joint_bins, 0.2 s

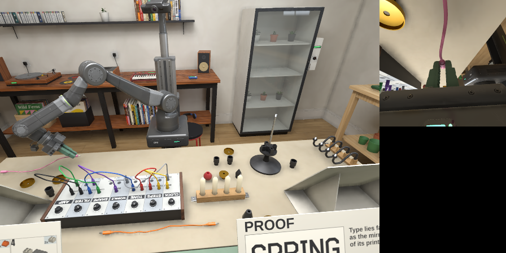R joints 55 65 47 18 104 28, 359 -451 83, -7 64 -77, -99 -11 0, 10. Torso joints 455. Base. Camera 1167 92 668, -87 4 -49, 5 100 -2

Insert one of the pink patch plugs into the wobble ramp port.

127 121 124 122 132 126 0 128 128 128 128
